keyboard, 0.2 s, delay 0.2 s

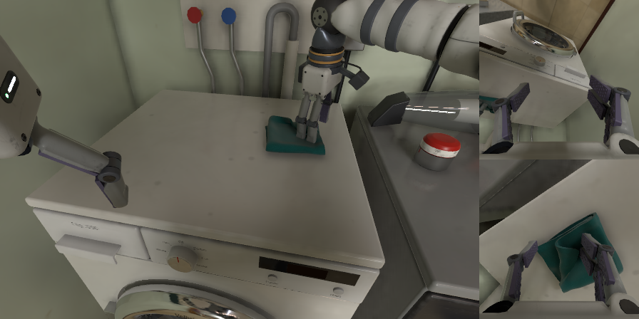R 177 277 518, 8 99 10, -64 13 -76, 75. L -162 156 149, -8 94 33, -97 0 -23, 99. Camera 1166, 0 59 81, 100 0 0

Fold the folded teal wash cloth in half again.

R> d9 w10
